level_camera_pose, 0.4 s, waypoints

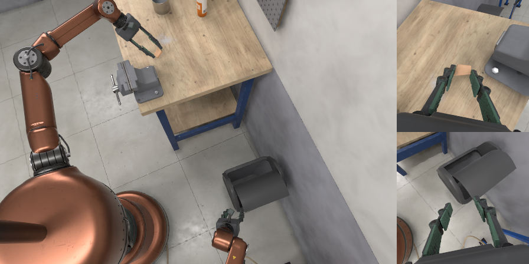R 124 1395 51, 28 87 42, 96 -27 -7, 60. L -244 1037 761, 59 78 -18, -69 39 -61, 40. Camera 2000, -4 95 32, 100 4 0
R531849263528587542596473493060 L439759440559578482431539439040

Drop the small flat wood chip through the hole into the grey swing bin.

L482746438577564505455559432031
